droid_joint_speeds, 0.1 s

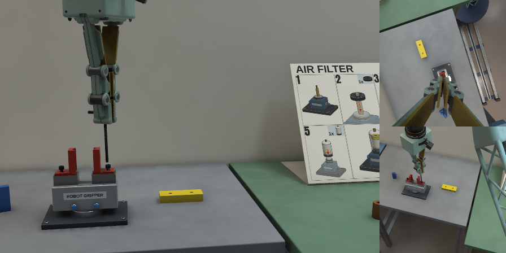R joints 44 39 92 0 48 -17, 624 -575 201, 0 0 -100, 46 89 0, 4. Torso joints 155. Camera 597 257 336, -15 -97 -20, -99 15 0

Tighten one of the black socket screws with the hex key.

[0.00, -0.01, 0.04, 0.00, -0.03, -1.55, 1.00, 0.000]
